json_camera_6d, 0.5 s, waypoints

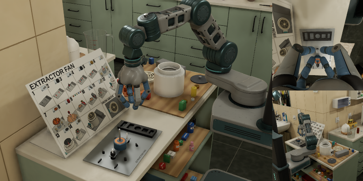R -11 45 1270, 1 88 48, 30 45 -84, 28, tips 0 -24 158, 24 0 158, 0 24 157, -23 0 158. Base. Camera 797, -1 -88 -47
{"arm": {"position": [-0.011, 0.045, 1.270], "rotation": [0.954, -0.154, 0.255, 0.298, 0.452, -0.841], "gripper": 0.028, "thumb": [0.000, -0.024, 0.158], "index": [0.024, 0.000, 0.158], "middle": [0.000, 0.024, 0.157], "ring": [-0.023, 0.000, 0.158]}, "base": [0.000, 0.000, 0.000]}

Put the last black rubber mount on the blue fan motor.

{"arm": {"position": [0.062, -0.060, 1.430], "rotation": [0.972, -0.127, 0.196, 0.233, 0.459, -0.857], "gripper": 0.028, "thumb": [0.000, -0.024, 0.158], "index": [0.024, 0.000, 0.158], "middle": [0.000, 0.024, 0.157], "ring": [-0.023, 0.000, 0.158]}, "base": [0.000, 0.000, 0.000]}
